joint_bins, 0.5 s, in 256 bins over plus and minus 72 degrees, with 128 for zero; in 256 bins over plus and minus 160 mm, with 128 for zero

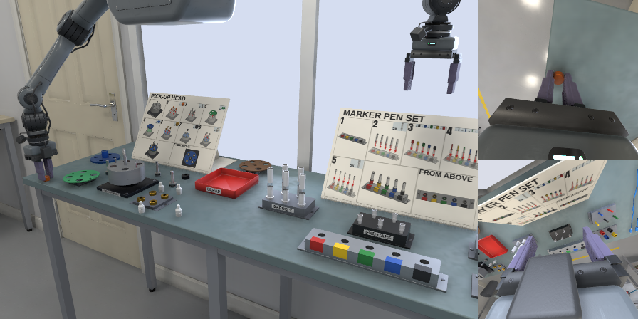R joints -45 121 18 101 -55 15 123, 434 -484 359, 0 0 -100, 0 -100 0, 94. L joints -8 67 -124 63 38 -2 26, -162 612 21, 0 0 -100, 98 20 0, 21. Torso joints 700. Base. Camera -607 -776 496, 69 65 -32, 68 -74 -2

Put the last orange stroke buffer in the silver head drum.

128 128 128 128 128 128 128 255 139 151 128 171 123 117 106 0 128 128 128 128
